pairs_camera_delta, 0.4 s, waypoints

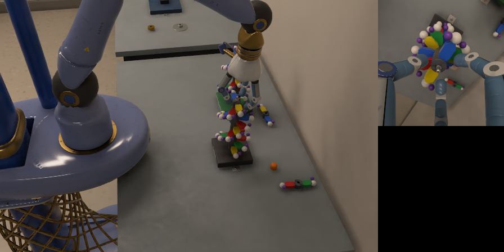R 139 -75 1049, -6 70 72, 99 -7 14, 44, tips 0 -30 146, 26 15 146, -26 15 146. Base. Camera 1675, 0 -72 -69

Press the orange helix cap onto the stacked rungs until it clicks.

position x=+21 y=+6 z=-36 rotation rx=-0.8 ry=+0.4 rz=-0.4 grip=-1 thumb thumb_x=+0 thumb_y=+0 thumb_z=+0 index index_x=+0 index_y=+0 index_z=+0 middle middle_x=+0 middle_y=+0 middle_z=+0 | base forward=+0 left=+0 turn_left=+0.0
